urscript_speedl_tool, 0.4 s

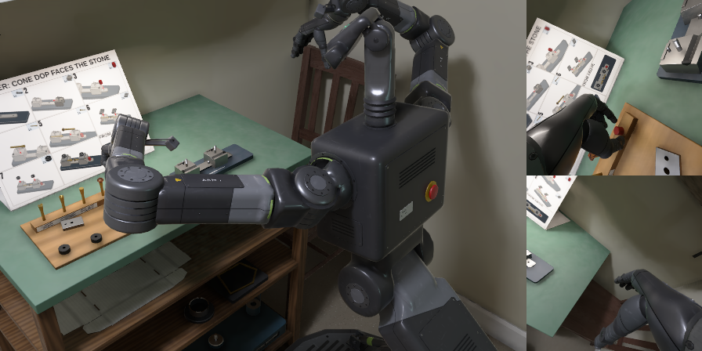R 143 557 1432, 0 100 0, -72 0 69, 96, tips 15 -12 123, 21 106 124, 4 106 125, -13 107 122, -28 104 102. L -343 769 1122, -25 97 -7, 28 0 -96, 15, tips 15 -26 124, 15 -68 125, 7 -44 74, -10 -40 66, -22 -39 60. Camera 810, 1 55 83, 100 -2 0

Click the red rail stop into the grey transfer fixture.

speedl(in_tool([0.000, 0.000, 0.000, 0.00, 0.00, 0.00]), a=5) # right
rq_move(0) # right
set_thumb([0.000, 0.000, 0.000]) # right
set_index([0.000, 0.000, 0.000]) # right
set_middle([0.000, 0.000, 0.000]) # right
set_ring([0.000, 0.000, 0.000]) # right
set_little([0.000, 0.000, 0.000]) # right
speedl(in_tool([-0.001, 0.004, 0.004, 0.00, -0.02, 0.02]), a=5) # left
rq_move(213) # left
set_thumb([0.000, 0.000, 0.000]) # left
set_index([0.000, 0.000, 0.000]) # left
set_middle([0.000, 0.000, 0.000]) # left
set_ring([0.000, 0.000, 0.000]) # left
set_little([0.000, 0.000, 0.000]) # left
